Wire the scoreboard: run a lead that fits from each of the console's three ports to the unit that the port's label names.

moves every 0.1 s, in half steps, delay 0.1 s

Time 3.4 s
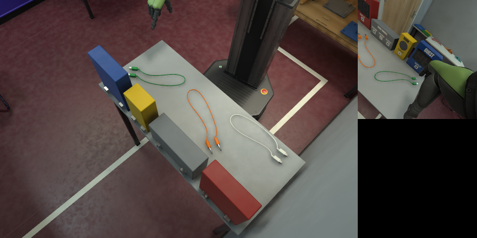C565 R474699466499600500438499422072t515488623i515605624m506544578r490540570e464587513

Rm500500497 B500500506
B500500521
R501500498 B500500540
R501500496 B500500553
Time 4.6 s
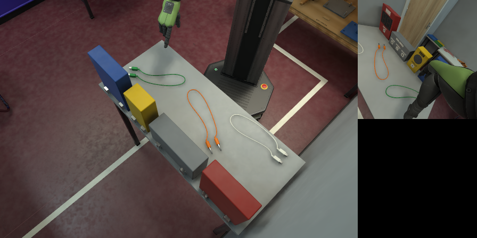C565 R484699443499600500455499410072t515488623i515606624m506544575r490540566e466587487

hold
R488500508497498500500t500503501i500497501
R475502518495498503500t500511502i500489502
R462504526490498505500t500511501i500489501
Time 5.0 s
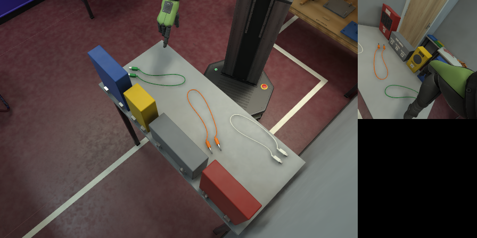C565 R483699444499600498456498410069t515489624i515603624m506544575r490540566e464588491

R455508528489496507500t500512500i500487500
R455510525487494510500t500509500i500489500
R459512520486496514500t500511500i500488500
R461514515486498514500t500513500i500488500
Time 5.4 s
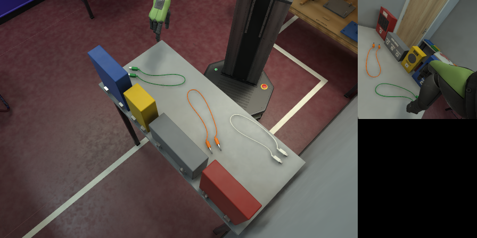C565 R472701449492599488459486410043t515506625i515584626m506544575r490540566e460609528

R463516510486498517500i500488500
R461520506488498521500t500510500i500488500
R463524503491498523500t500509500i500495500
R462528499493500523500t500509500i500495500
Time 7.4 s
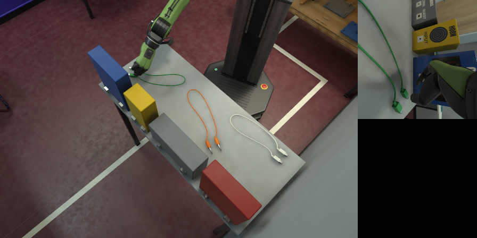C565 R441741433434575506490500400015t515526624i515568626m506544575r490540566e507694518

R501498498500500500500
hold
hold
hold
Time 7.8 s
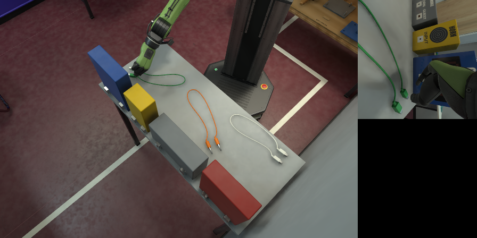C565 R441741433434575506490500400015t515526624i515568626m506544575r490540566e507695518

R497506503499496504500
R492516506499492507500
R485528508501490508500
R482534506501492508500
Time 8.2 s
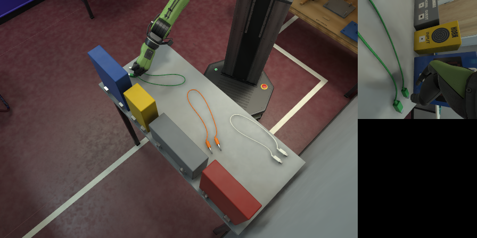C565 R440743434432573504494499400015t515526624i515568626m506544575r490540566e507694519

R485534503
R489528501
R492524501
R496522502
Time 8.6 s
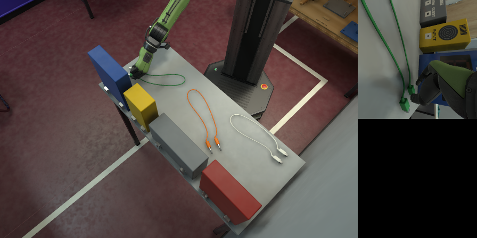C565 R437750434430571502497499400015t515526624i515568626m506544575r490540566e507695517

R497516500
R498508499
hold
Rt500499500
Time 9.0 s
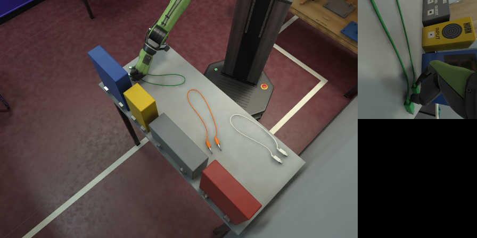C565 R436753434430571502497499400015t515526624i515568626m506544575r490540566e507695515

Rt500503500i500495500
Rt500504500i500494500
Rt500504500i500494500
Rt500504500i501494500
Rt500503500i501494500
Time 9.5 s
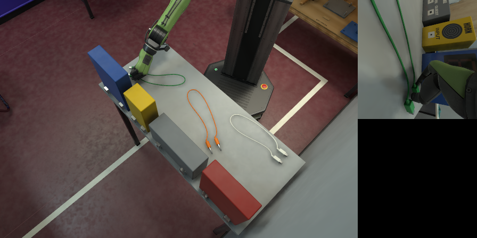C565 R436753434430571502497499400009t515529624i515563626m506544575r490540566e507695515

Rt500503500i501494500
Rt500504500i501493499
Rt500505499i501493498m500500499r500500499
Rt502516495i503484493m500500497r500500497
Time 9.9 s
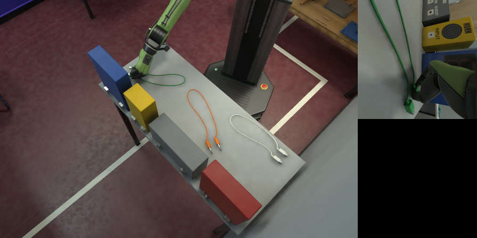C565 R436753434430571502497499400004t515532625i516558626m506544575r490540566e507695515

Rt502520492i503480491
Rt502512496i502488495m500500497r500500497
Rt501512496m500500497r500500497
Rm500500497r500500497
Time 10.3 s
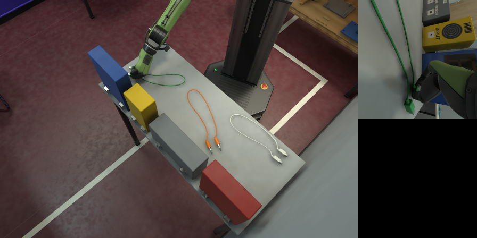C565 R436753434430571502497499400002t515533624i516556625m506544572r490540563e507695515

Rm500500497r500500497
hold
Rt502513496m500500497r500501497
R502490501
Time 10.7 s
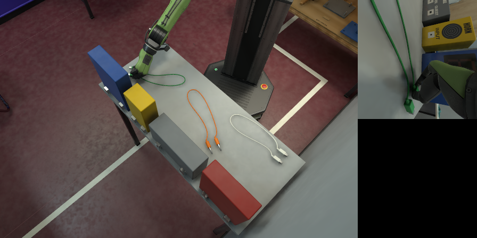C565 R436753434430571502497499400003t515533624i517556625m506544568r490540560e507695515

R503480500m500500497r500501498
R506466500
R508458506503500503500m500501497r500501499
R510456540520502501500
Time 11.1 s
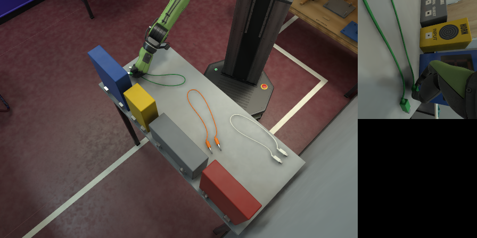C565 R436749434429571502497499400003t515533624i517556625m506544565r490541557e507694517

R511460577540504502500
R517468601551506499500t503515495i502486495r500501499
R520480606552510494500t503518493i502483493
R520486588545514493500t504521492i503480491
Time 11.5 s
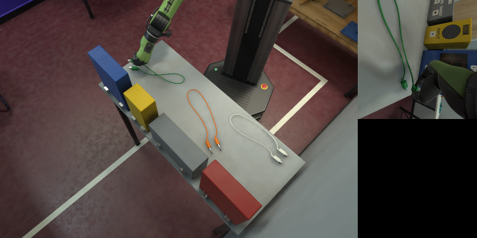C565 R439740449429567520494523403003t515533624i517556625m506545563r490543556e504692527

R516488561535512493500t504524491i505477490
R508492531519508496500t504526489i505474487
R501498511t504529488i506472486
Rt503526489i505475488
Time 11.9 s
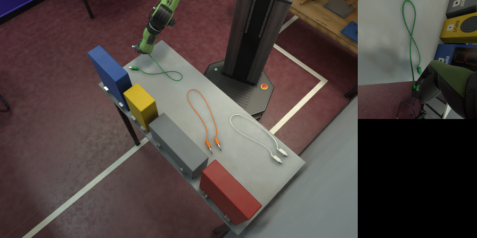C565 R443738463434563541489546412002t516533624i516556625m506545563r490543556e503690530

R500500500t502518494i503483493
Rt502512496i502488495 B500500501
B500500508
Ri502487495 B500500522
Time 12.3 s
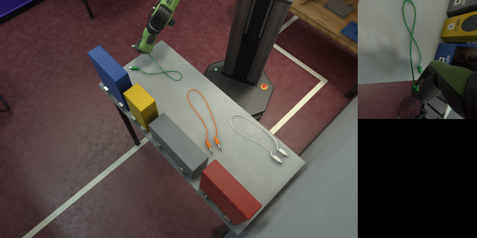C565 R443738464434563542488547412002t515533624i516557625m506545563r490543556e503690530

B500500538
B500500551
R501500496 B500500561
B500500569
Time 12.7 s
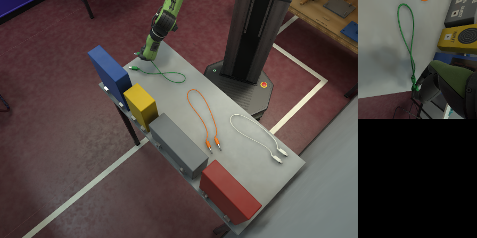C565 R449738446430563534499547412003t516533624i516557625m506545563r490543556e500690517

B500500573
B500500573
B500500570
B500500563
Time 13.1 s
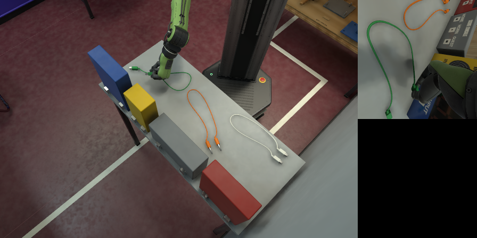C565 R462738421425563520516547413003t516533624i516557625m506545563r490543556e500690502

B500500553
B500500541
B500500526
R500500503 B500500511
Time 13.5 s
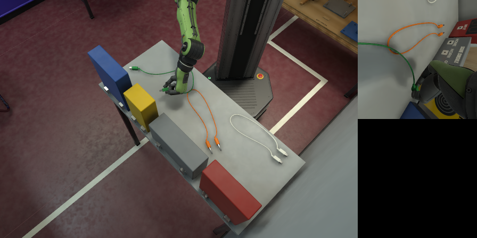C565 R478738402422563508530547417003t516533624i516557625m506545563r490543556e501690488

R499500504
hold
hold
hold
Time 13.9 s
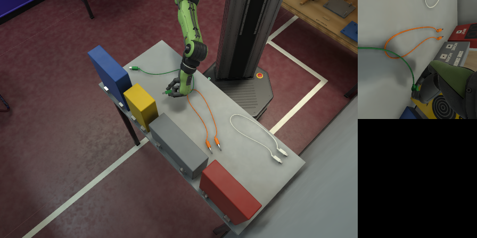C565 R479738400422563506531547417003t516533624i516557625m506545563r490543556e501690487

hold
R485502527512504505500
R466504555528506510500
R451502579540510515500
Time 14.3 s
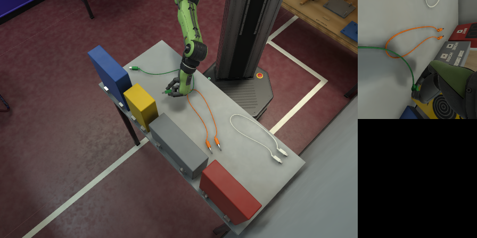C565 R478738402422561509530550418003t516533624i516557625m506545563r490543556e501689487

R441500591545514518500
R436496598550518519500t501514495i503486495
R434494599551520517500t501518494i503483493
R438496602552522516500t502520492i504479491
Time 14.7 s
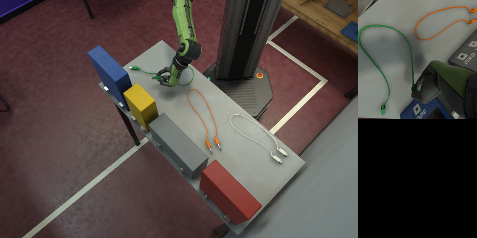C565 R466738422417545533515576437003t516533624i516557625m506545563r490543556e496686489

R442498603552520513500t503523491i504477489
R455498590545518509500t503526490i505474488
R468496572535514506500t504528488i506471486
R484496541519508503500
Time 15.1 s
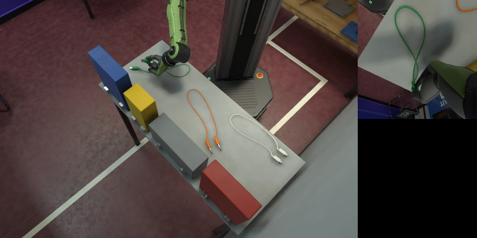C565 R454736443420521557500594467002t515534624i516557625m506545563r490543556e492683490

Rt503525490i505475488
Rt502517494i503482493
Rt501512496i502487495
R500500500500500500500
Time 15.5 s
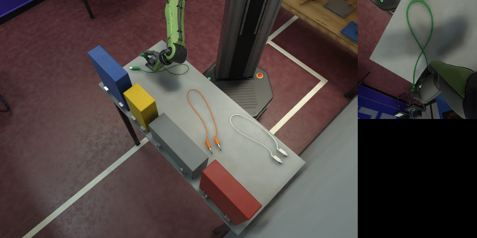C565 R452736448422514561498597475002t515534624i516557626m506545563r490543556e492683490

hold
B500500503
B500500512
B500500524
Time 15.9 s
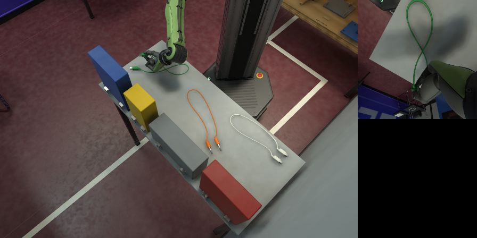C565 R453736448422514561498597475003t515533624i516557625m506545563r490543556e492683490

B500500537
R501498496 B500500548
B500500558
B500500566
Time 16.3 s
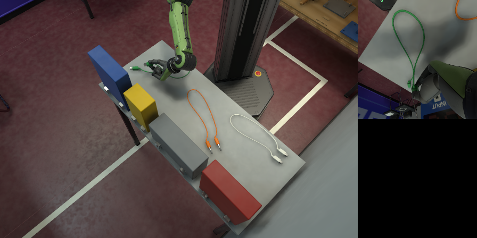C565 R462735429414514549502597475003t515533624i516557625m506545563r490543556e495683476

R503500500 B500500572
B500500576
B500500578
B500500578
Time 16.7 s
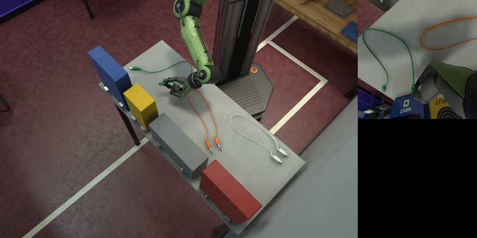C565 R479736406406514532507597475003t515533624i516557625m506545563r490543556e501683461

B500500576
B500500571
B500500564
B500500556
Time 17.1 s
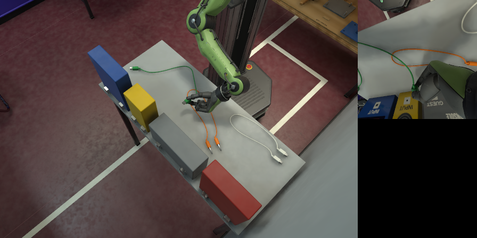C565 R504735385402514510512597478003t515533624i516557625m506545563r490543556e513683443

B500500546
R499500502 B500500534
B500500522
B500500510
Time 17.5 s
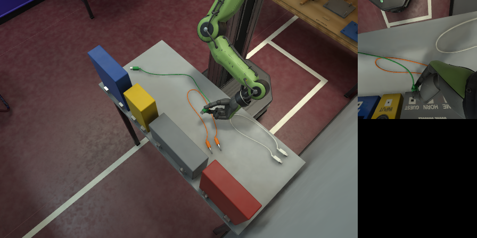C565 R519736375401514498514597479003t515533624i516557625m506545563r490543556e523683433

R497500500
hold
hold
hold
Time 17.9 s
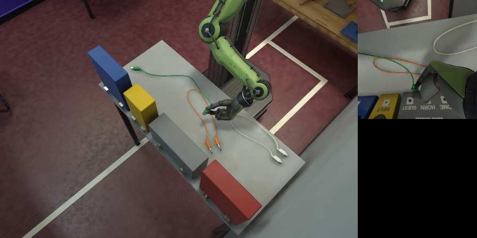C565 R520736374401514497515597479003t515533624i516557625m506545563r490543556e524683432

R485506503506502505500
R464514506514504509500
R448524511521506512500
R443528515525508514500
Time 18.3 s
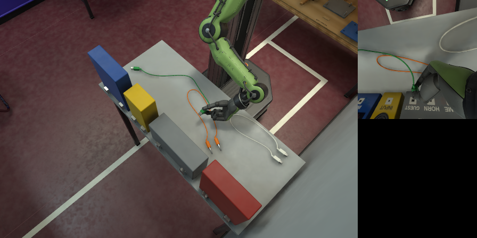C565 R515737375400510500510598485003t515533624i516557625m506545563r490543556e524683431

R453524515522506511500
R470518511516504506500t502516494i503484494
R485510508509502502500t502515495i502486495
R495504503t502513496i502488496
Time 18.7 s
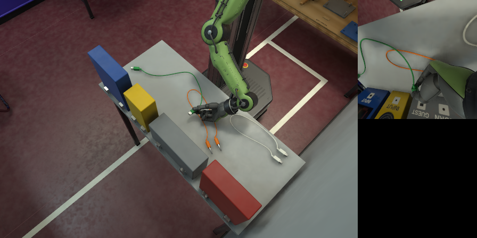C565 R506742378400503505503600500002t515533624i516557626m506545563r490543556e526684430

Ri502487495
hold
R500500500500500500500
hold
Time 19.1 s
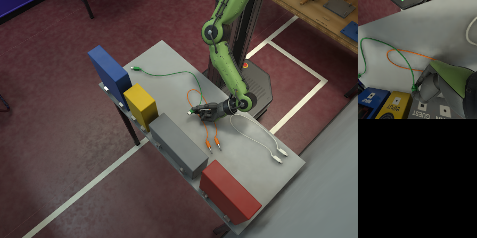C565 R505742378400502505502600500003t515533624i516557625m506545563r490543556e527684430

hold
R502498501
R502488501e500490500
R500474500e500474500
R499460502e500462500
R499460502e500458500
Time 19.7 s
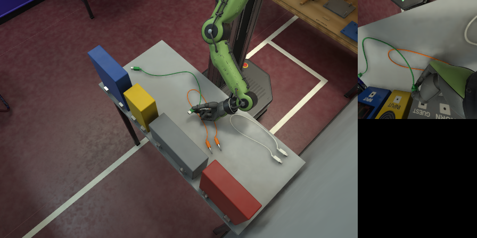C565 R506740378400502505502600500003t515533624i516557625m506545563r490543556e527681430

R499470502e500468500
R500486500
hold
hold
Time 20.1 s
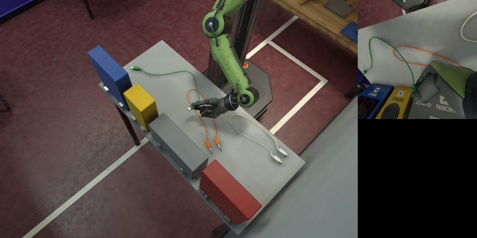C565 R505733379400503505503600500003t515533624i516557625m506545563r490543556e527675430

hold
hold
R489500491
R478502479499502502500
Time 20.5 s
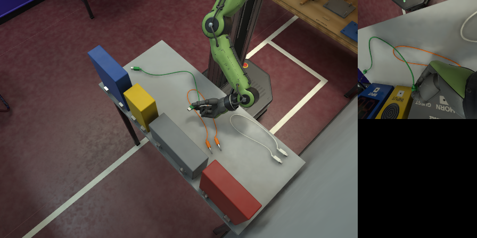C565 R505733378400502505502600500003t515533624i516557625m506545563r490543556e527675430

R471506470497502500500
R470510467
R471512470497500497500t502515495i503486495
R471512473497502497500t502518494i503483493
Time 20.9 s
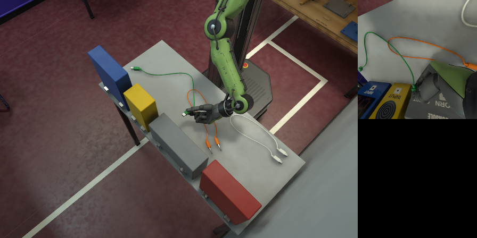C565 R499735372400502506502600499003t515533624i516557625m506545563r490543556e528674426

R475516477495502496500t502521492i503480491
R478520479497500495500t502518494i502483493
R483524486498500493500t502515495i499485494
R488526490498500493500t506516494i497483492
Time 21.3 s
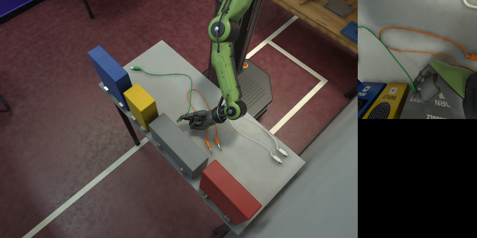C565 R493739367400505507505600497001t512534623i519556626m506545563r490543556e531673421

R492524494500500494500t507520492i503480491
R495516496t505513496i501487495
R498508499500500497500i498487495
R500504500t504512496
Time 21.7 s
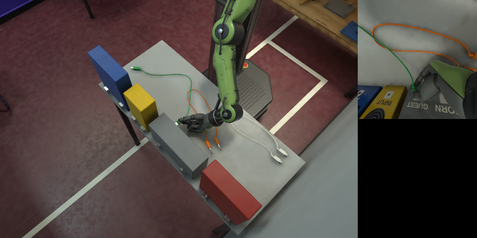C565 R492743366401509508509600496002t515534623i519557626m506545563r490543556e535673418

R500502500
hold
hold
hold
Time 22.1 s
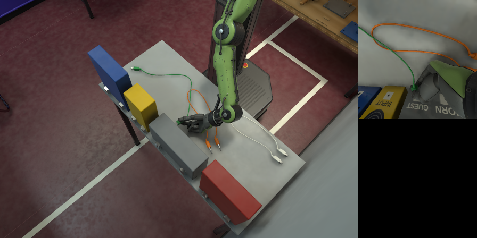C565 R492743366401509508509600496002t517534624i516557626m506545562r490543556e535673418

hold
hold
R503500500
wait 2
R500498500
hold
R498500499t500512496i502487495
R498502499504498498500
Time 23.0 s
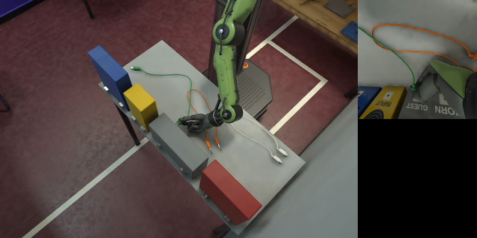C565 R492743366401509508509600496002t517534624i516557626m506545562r490543556e535673418

R497504497507498498500
R498504499507498498500
R498504499507498498500
R498504499507498498500
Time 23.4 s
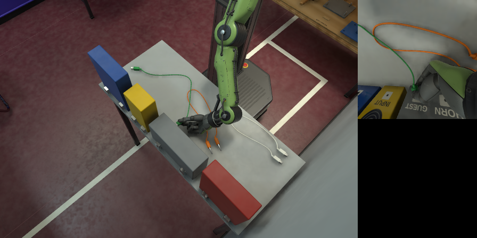C565 R491744366401510507510599500003t516534624i516557625m506545563r490543556e537672416

R497504497507500498500
R497504497507500498500
R497502497504500498500
hold
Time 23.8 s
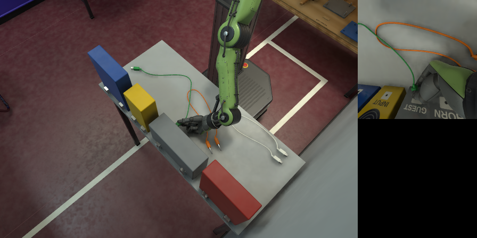C565 R491745365401512507512599505003t516534623i516557625m506545563r490543556e540672414

R498500499
R497498497
R497498497500500500500
R495500496
